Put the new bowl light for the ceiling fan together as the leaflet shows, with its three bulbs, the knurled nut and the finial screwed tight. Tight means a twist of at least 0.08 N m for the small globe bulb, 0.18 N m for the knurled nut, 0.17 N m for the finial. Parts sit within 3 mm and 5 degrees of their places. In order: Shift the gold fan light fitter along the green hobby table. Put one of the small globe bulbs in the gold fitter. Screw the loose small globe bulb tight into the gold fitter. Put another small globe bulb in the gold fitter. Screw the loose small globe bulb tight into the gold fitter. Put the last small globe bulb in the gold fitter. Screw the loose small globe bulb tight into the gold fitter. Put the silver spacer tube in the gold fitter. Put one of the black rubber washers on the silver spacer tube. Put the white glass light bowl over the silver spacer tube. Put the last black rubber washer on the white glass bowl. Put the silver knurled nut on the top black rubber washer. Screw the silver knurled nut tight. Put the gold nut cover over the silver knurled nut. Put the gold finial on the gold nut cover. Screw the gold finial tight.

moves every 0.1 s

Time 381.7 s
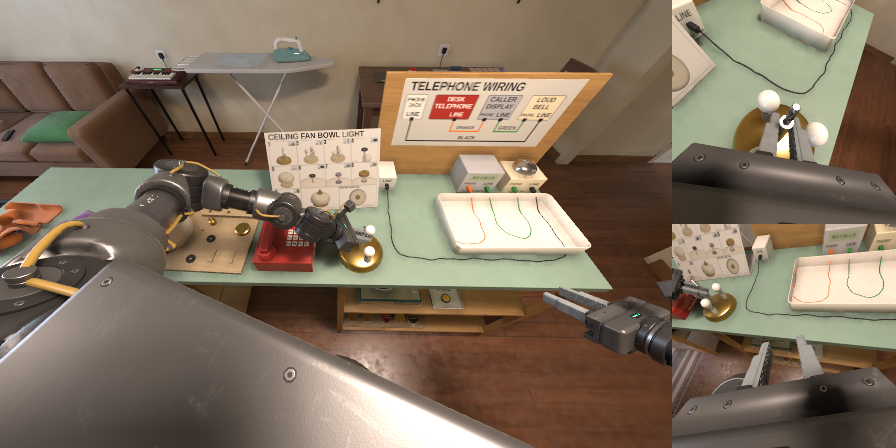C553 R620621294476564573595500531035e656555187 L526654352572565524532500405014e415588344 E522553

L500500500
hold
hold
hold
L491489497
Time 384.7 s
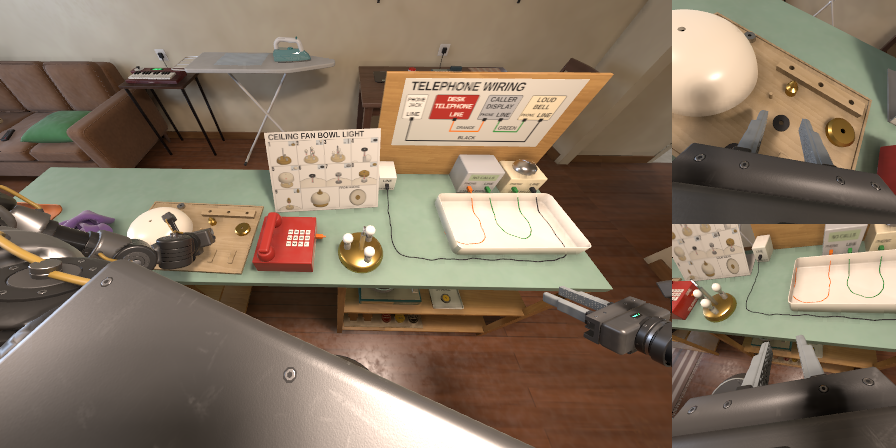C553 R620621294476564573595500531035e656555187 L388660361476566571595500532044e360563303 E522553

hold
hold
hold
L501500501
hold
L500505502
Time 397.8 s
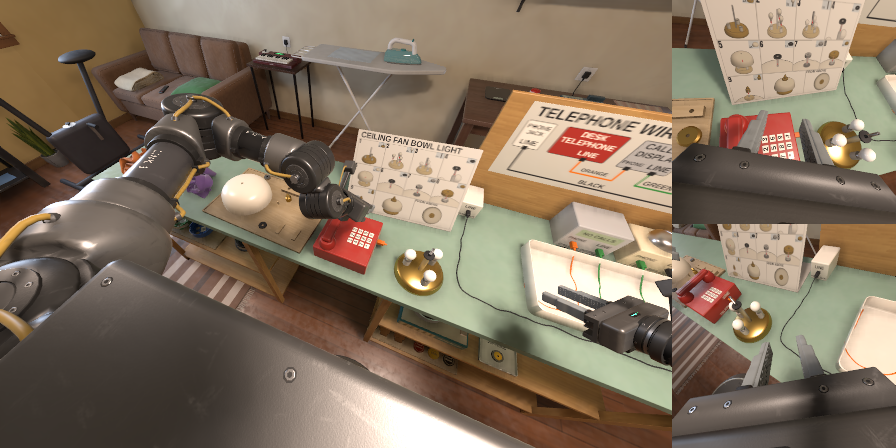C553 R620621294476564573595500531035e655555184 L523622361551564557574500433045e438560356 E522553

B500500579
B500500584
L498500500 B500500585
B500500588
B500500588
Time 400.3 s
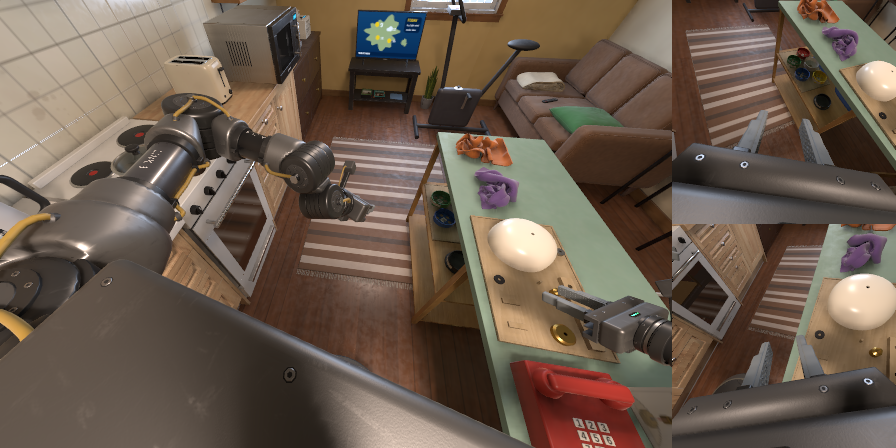C553 R620621294476564573595500531035e656555186 L523622361551564557574500433045e436560355 E522553

R501500499 B500501517
R501500499 L502500499 B500501510
R501500499 B501501504
B507501500
B518501499
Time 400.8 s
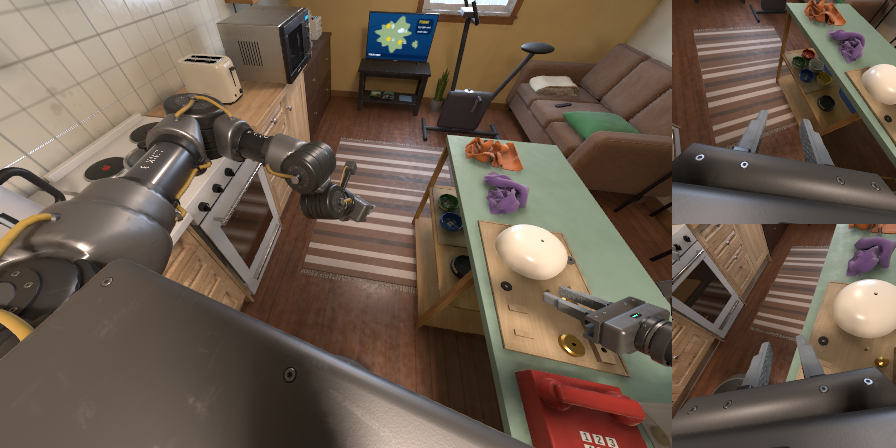C552 R620621294476564573595500531035e656555188 L524622361551564557574500433045e436560355 E522553

B530500498
B541500495
B551500495
B559500496
B564500496
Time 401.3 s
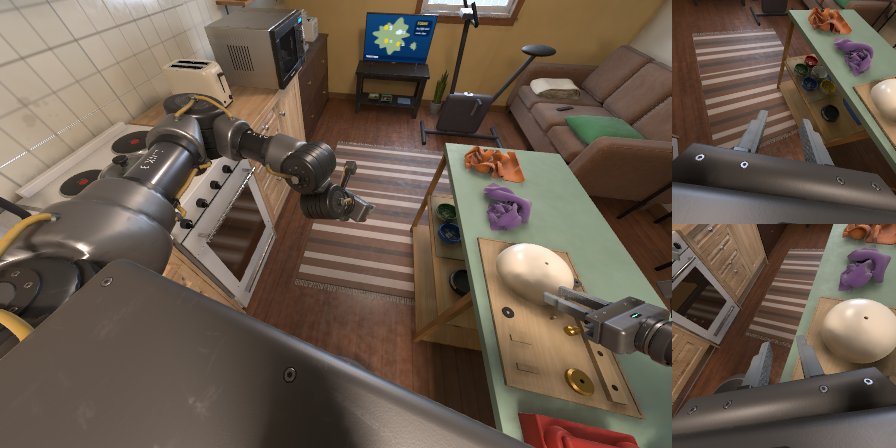C553 R620621294476564573595500531035e655555185 L523622361551564557574500433045e434560352 E522553

L500500501 B568500496
B572500497
B570499497
B567499497
B562499498
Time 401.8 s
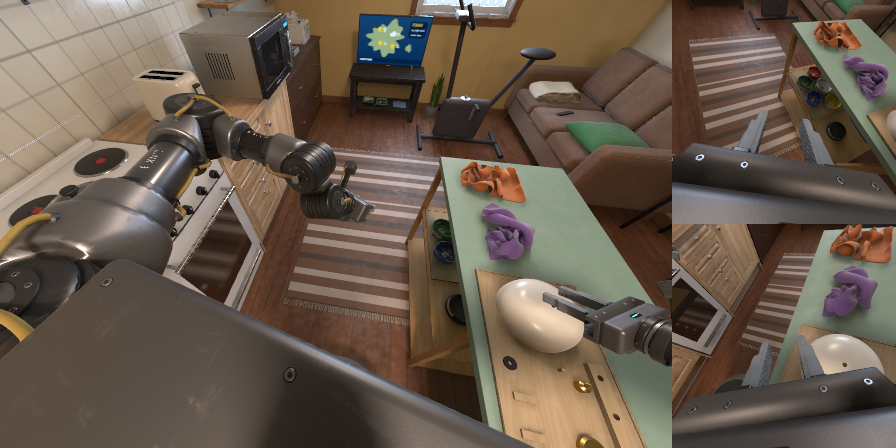C553 R620622294476564573595500531035e655555186 L523622360551565557574500433045e435560354 E522553

B556500500
B548500500
B538500499
B526500498
B515500500
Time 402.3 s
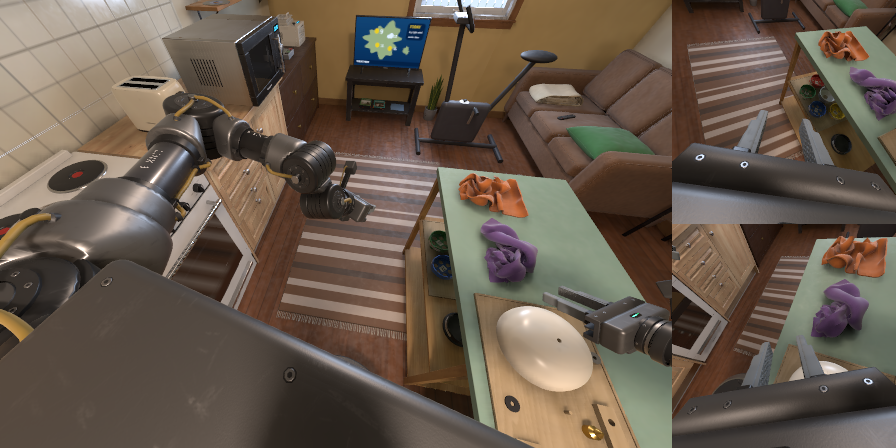C553 R620622294476564573595501531035e655555185 L523622360551565557574500433045e435560353 E522553

B505500499
B500500493
B499500484
B500500474
R502501500 B500500464
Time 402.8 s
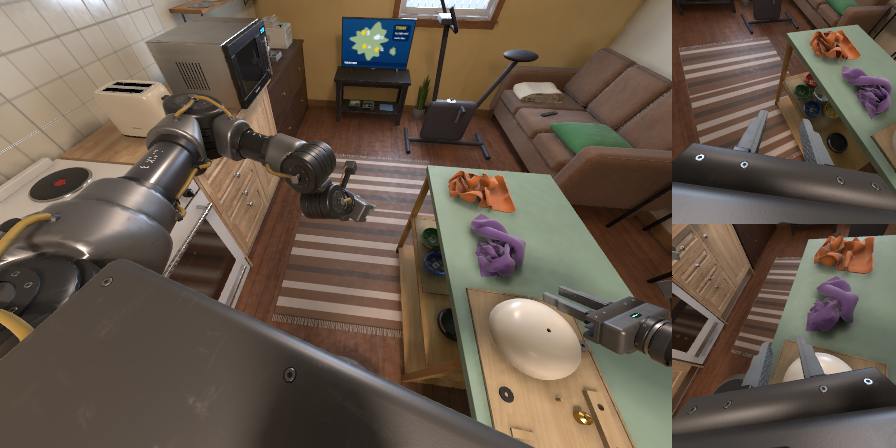C553 R620621294476564573595500531035e656555188 L524622361551564557574500433045e436560355 E522553

L502500500 B500500454
R501500498 B500500446
L501499498 B500500438
B500500432
R500500499 B500500427
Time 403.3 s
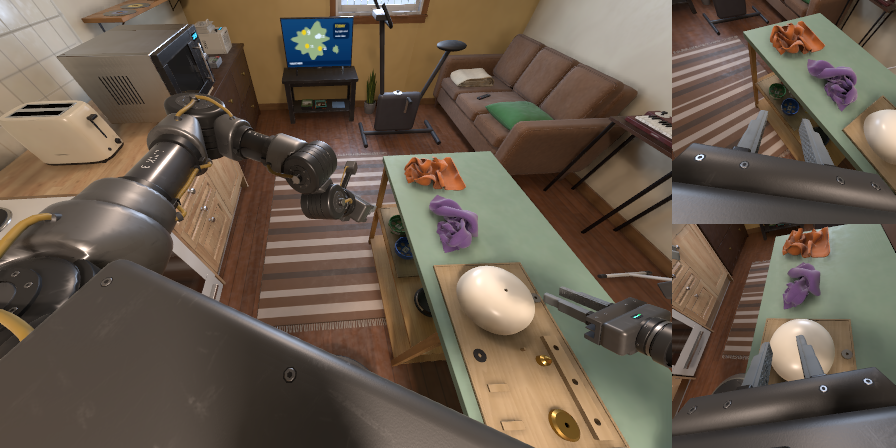C553 R620621294476564573595500531035e657555191 L524622361551564557574500433045e432560353 E522553

B500500421
B500500419
B500500416
L500499499 B500500415
B500500414
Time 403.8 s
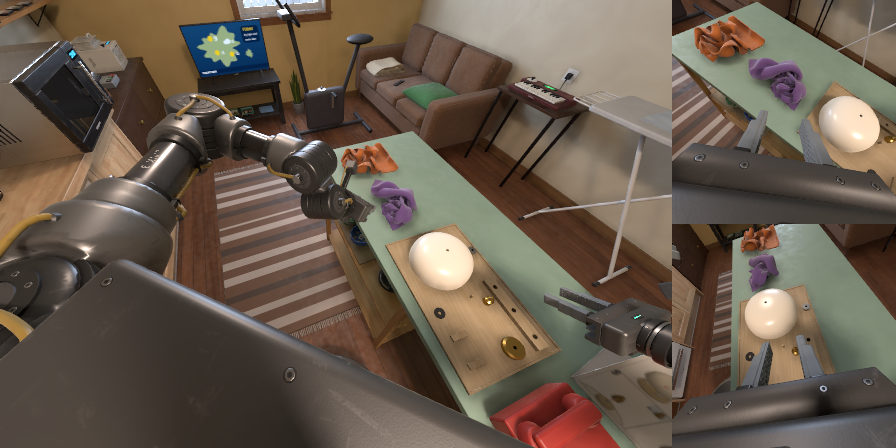C553 R620621293476564573595500531035e656555191 L524622361551564557574500433045e432560353 E522553

R500500500 B501500415
B501500416
B500500419
B500500423
B500500429
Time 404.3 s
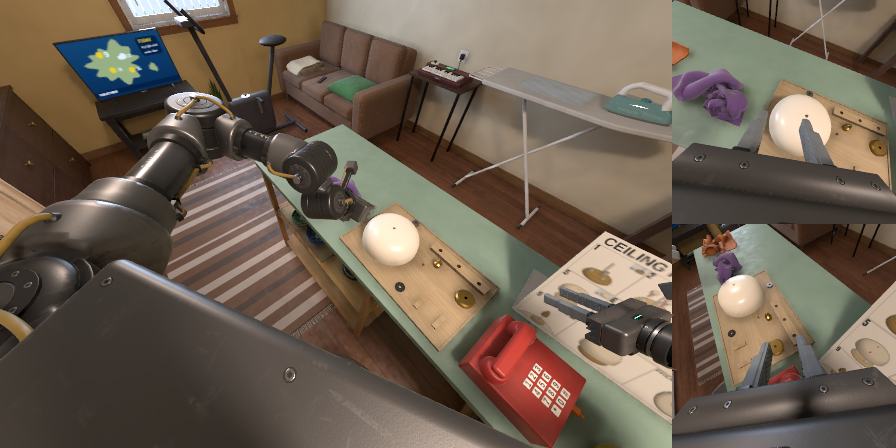C553 R620622294476564573595500531035e656555191 L524622361551564557574500433045e433560353 E522553

R499499500 B500500435
B500500442
B500500451
R499500501 B500500458
R499500501 L499500500 B500500468
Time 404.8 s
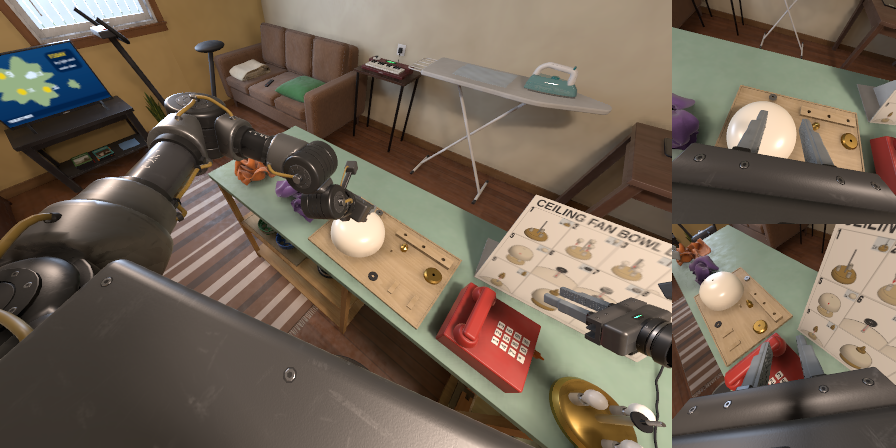C553 R620621294476564573595500531035e655555187 L524622361551564557574500433045e436560355 E522553

L498500500 B501500478
B500500488
R498500502 L498500501
hold
R499499500
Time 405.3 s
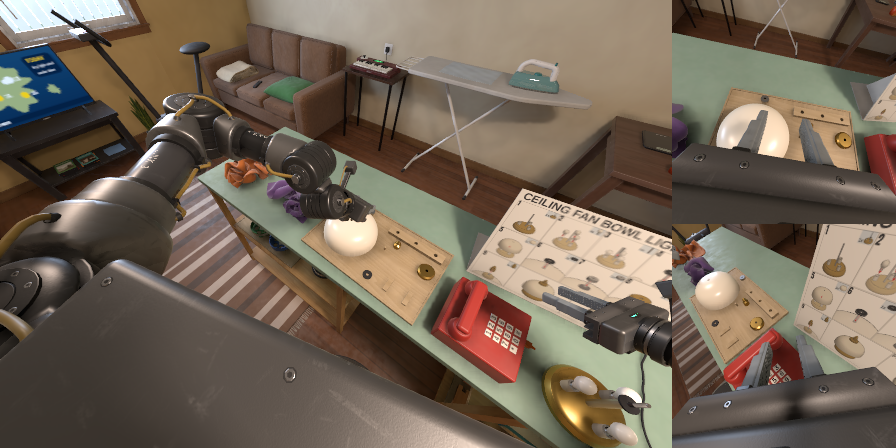C553 R620621294476564573595500531035e656555187 L524622361551564557574500433045e436560355 E522553

hold
L500500500
hold
hold
R489503508499499499540 L493509507500506506540
R478508516498498498540 L486518515500512514540
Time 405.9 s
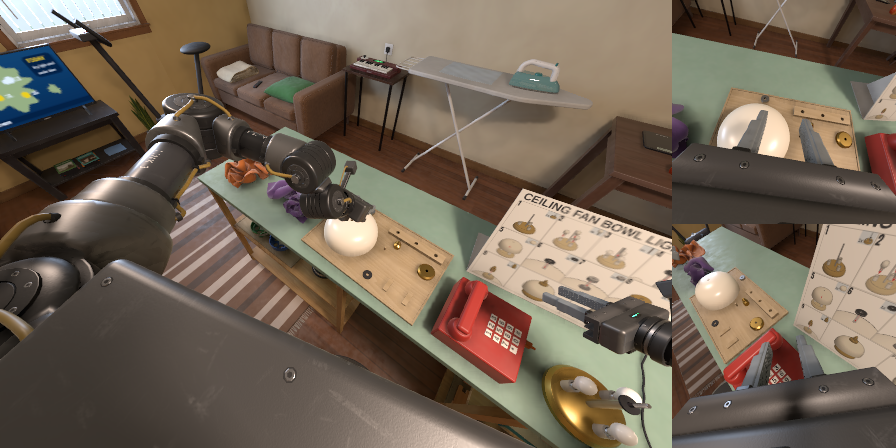C552 R619622295476564573595500531035e656555189 L523623362551566556573502431046e434561355 E522553

R465513527495496495540 L479525522499520521540
R458516533493495494540 L477527524498526524540
R453518536492494493540e501495590 L477527522498531525535
R452519535491493492540 L479525519497533524500
R453518534491491491531 L480522517496533521500
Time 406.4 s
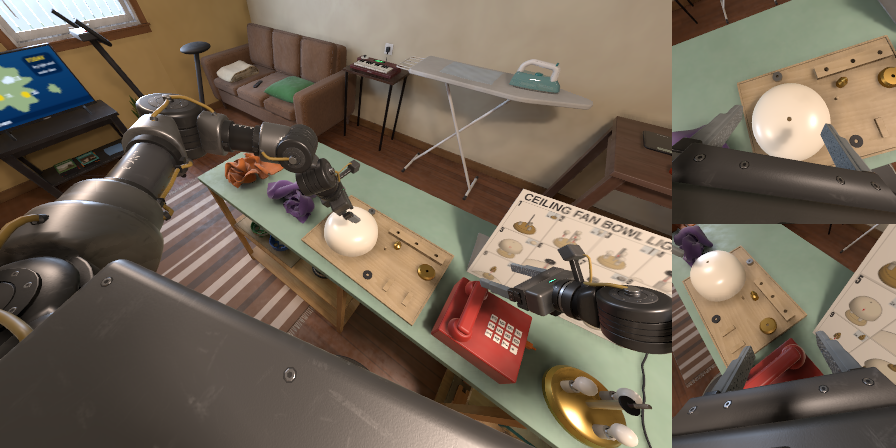C553 R598630310477574563591495540093e658553227 L512636372540585533530522407110e425559353 E522553

R452518534490490491500 L480522517495534519500
R453517534489490491500e461487593 L480522517494535517500
R452517535488489491500e451486589 L479523517493537515500
R452518535488489492500e445490579 L477524519491538513500e532495504
R452518534488489493500e442495568 L477525521491535510500e538497503
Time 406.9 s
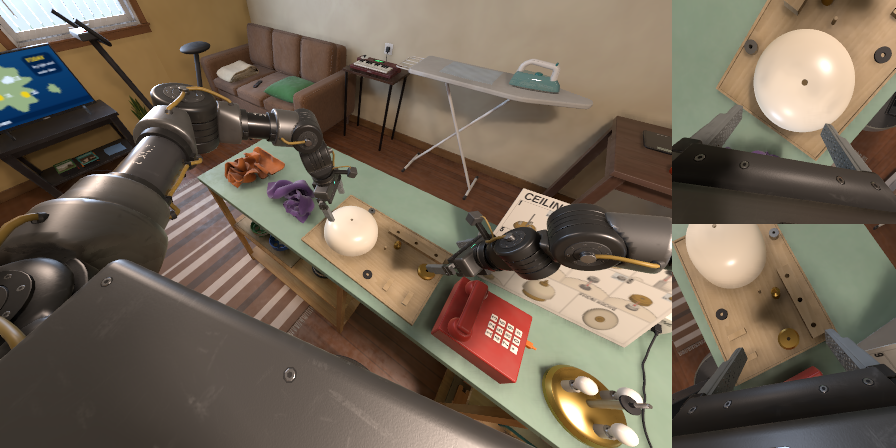C553 R574639328479588543581491558110e638548272 L502647381525597501465510407110e434556355 E522553

R452517533489488494500e440499561 L481520519492528507500e538501501
R452517533489488494500 L485515514495519504500
R453516534490489495500 L491508508498509502500
R452516533491490495500 L496503503499503501500
R454516532493492496500
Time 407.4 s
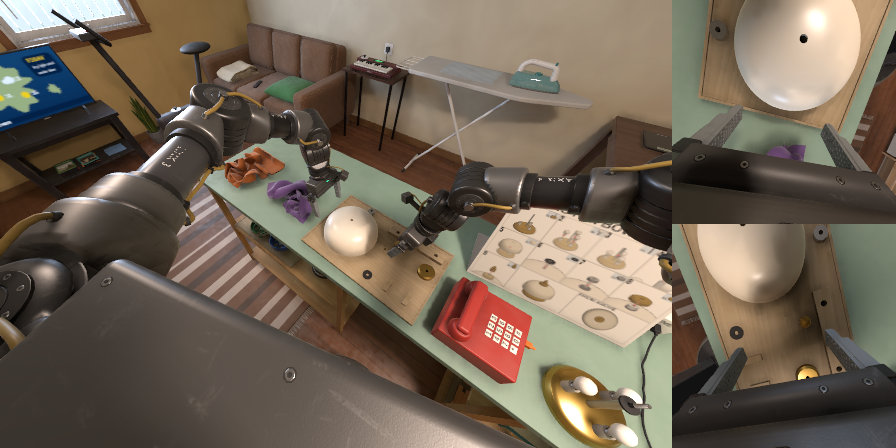C553 R552647344481595523569496573110e605551297 L495654387517598487439500421110e446557355 E522553

R459514530494493497500
R468511524496495498500 L500500500501500500500
R478507517498497499500
R489503509
R497501503
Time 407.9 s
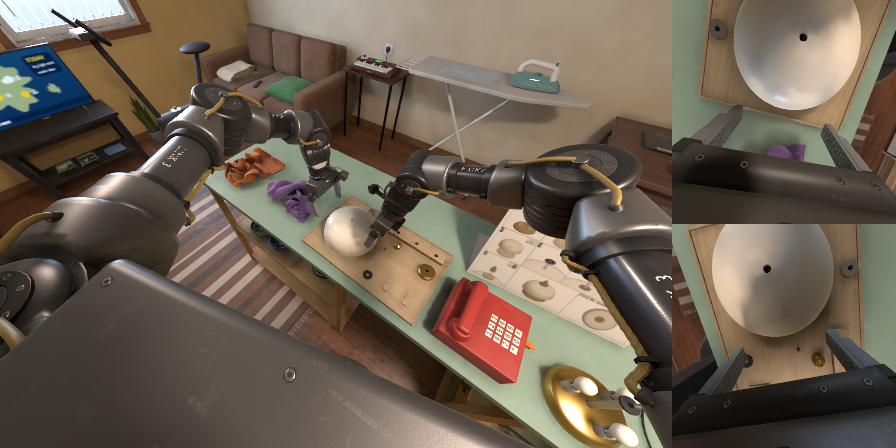C553 R536653356483598513561500579110e583556305 L496654387516598487438500421110e446557355 E522553

hold
hold
hold
hold
R501513500 L501512499
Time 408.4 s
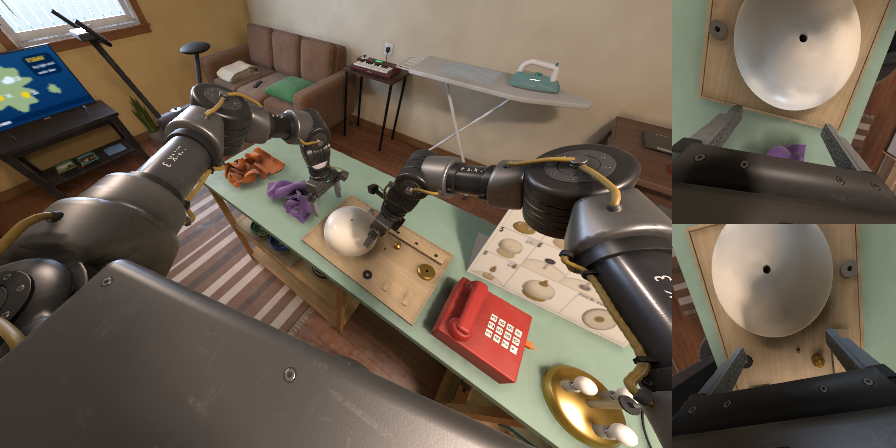C553 R535653356483598513561500579110e583556305 L495654387516598487439500421110e446557355 E522553

R501525500 L503524497
R501533499499500500500 L503532497
R500532501 L504530498
R499529501 L502526499
R498524501 L502523498
